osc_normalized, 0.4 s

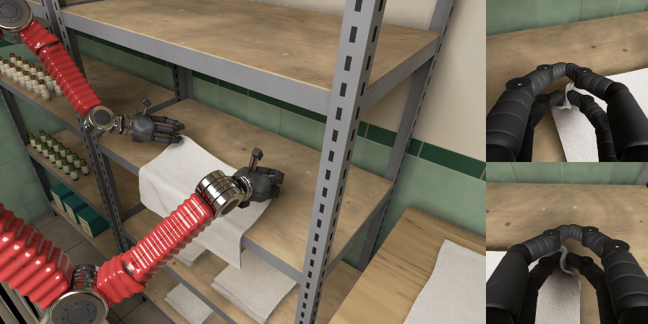R 618 -492 1028, 90 8 -42, 9 -100 0, 0, tips 18 -2 147, 18 7 148, -18 4 146, -18 -9 149. L 619 -126 1030, 86 -34 -39, -37 -93 1, 0, tips 18 3 146, 18 -6 148, -18 -10 147, -18 7 148. Camera 36 -890 1580, 62 53 -58, 65 -76 0

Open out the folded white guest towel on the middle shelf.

[0.369, 0.001, -0.148, -0.003, 0.032, -0.056, 1.00, 0.000, 0.000, 0.000, 0.000, 0.000, 0.000, 0.000, 0.000, 0.000, 0.000, 0.000, 0.000, 0.368, 0.001, -0.150, -0.009, -0.040, 0.103, 1.00, 0.000, 0.000, 0.000, 0.000, 0.000, 0.000, 0.000, 0.000, 0.000, 0.000, 0.000, 0.000]
